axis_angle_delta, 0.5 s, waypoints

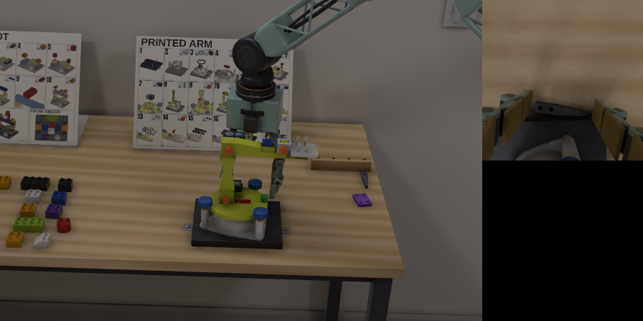R 790 -489 843, 0 0 -100, -99 16 0, 92. Base. Camera 836 1162 1813, -1 -88 -48, -100 -1 4

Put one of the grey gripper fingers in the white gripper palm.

position: 0.0 -0.1 -1.8
